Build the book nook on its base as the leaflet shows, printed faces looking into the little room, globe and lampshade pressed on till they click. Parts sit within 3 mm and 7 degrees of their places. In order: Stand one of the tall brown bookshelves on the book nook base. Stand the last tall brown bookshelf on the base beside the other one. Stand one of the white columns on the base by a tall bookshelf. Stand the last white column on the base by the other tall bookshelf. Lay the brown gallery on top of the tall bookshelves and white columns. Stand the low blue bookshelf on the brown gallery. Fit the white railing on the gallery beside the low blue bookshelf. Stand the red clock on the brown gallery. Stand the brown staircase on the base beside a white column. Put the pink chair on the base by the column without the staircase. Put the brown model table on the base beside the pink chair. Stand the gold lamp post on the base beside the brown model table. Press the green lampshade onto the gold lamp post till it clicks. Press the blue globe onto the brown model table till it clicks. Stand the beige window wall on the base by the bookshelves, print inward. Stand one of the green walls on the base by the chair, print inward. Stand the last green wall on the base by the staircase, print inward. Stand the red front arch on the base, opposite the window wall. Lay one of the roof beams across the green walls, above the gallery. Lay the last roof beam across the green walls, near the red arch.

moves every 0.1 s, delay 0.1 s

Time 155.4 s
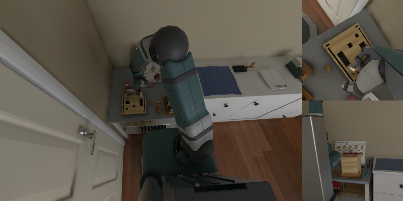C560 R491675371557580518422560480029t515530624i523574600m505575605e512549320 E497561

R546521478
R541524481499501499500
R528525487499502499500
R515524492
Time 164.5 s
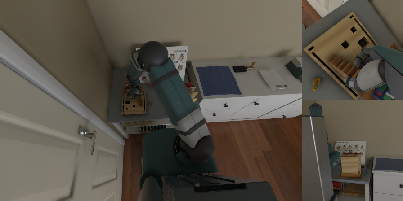C560 R480698374557581513419558491019t516541622i523575600m505576605e501567330 E497561

R504504501
hold
hold
hold
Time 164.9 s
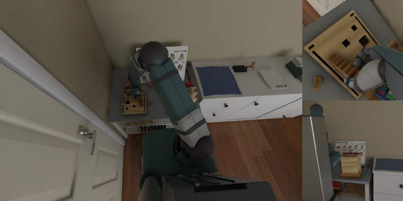C560 R480699374557581513419558491020t516541622i523575600m505577604e501567331 E497561

Rt502494501i500499500m500499500
Rt504493501i500499500
Rt505492501i500501500
Rt502493501i500501500m500501500
Rt498493501m500501500
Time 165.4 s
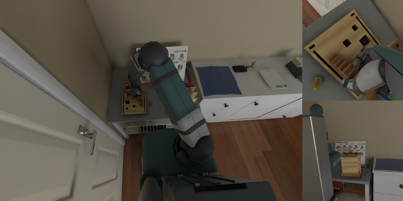C560 R481700374557581512419558491025t520535623i523574600m505576604e501568331 E497561

Rt496493500
Rt496493500
Rt497493500
Rt498494501
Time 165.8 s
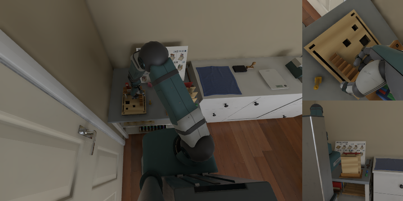C560 R481700374557581512419558491034t517527624i523575600m505577604e501568331 E497561

Rt498495501
Rt499497500
hold
hold
R498499499
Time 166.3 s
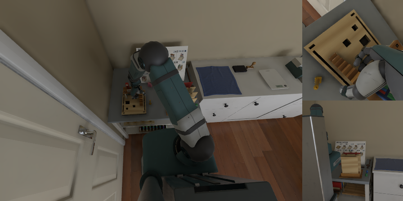C560 R481699374557581512419558491041t515520624i523575600m505577604e501568331 E497561

R497498498
R498493498
R499486498500499500500
R501476494
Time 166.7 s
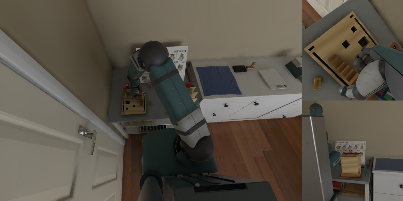C560 R480697373557581513419558491041t515520624i523575600m505577604e501567330 E497561

R503471488500499500500
R510480481
R516493478
R513499486
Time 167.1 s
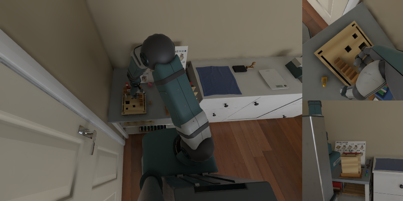C560 R483688367557581514419558490041t515520624i523575600m505577604e504558325 E497561

hold
hold
hold
Rt500499501i500500503m500499500
